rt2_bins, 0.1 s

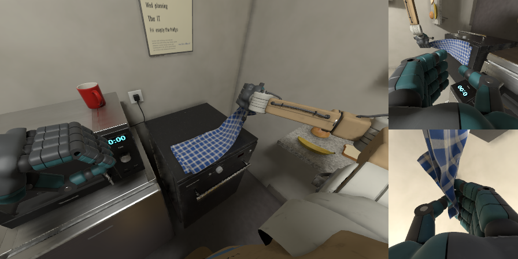R 536 -690 267, 67 -66 -33, 74 62 25, 0, tips 0 -13 181, 43 7 184, 14 7 184, -14 7 184, -43 7 184. L 391 47 340, 8 -85 -52, -10 51 -86, 26, tips 0 27 180, 43 -24 183, 14 -24 183, -14 -24 183, -43 -24 183. Head -31 39. Camera 94 -48 604, 66 -40 -63, -52 -85 0

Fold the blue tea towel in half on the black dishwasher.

0 133 137 135 118 135 135 255 128 128 128 128 128 128 128 128 128 128 128 128 128 128 128 128 128 128 128 128 128 212 128 128 128 128 128 128 128 128 128 128 128 128 128 128 128 128 128
